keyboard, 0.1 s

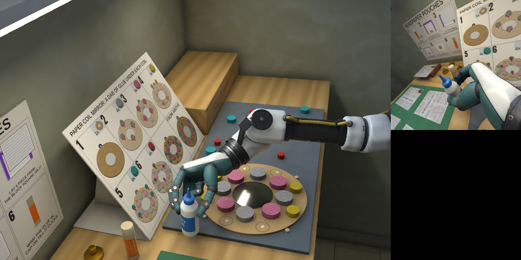R -55 586 641, -27 50 -82, -96 -8 27, 29, tips 15 22 125, 24 66 125, 6 67 125, -10 43 56, -22 41 51. Base. Camera 684, -4 53 85, 100 7 0

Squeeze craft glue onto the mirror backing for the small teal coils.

> a2 f4 k2 e1 l1 x15
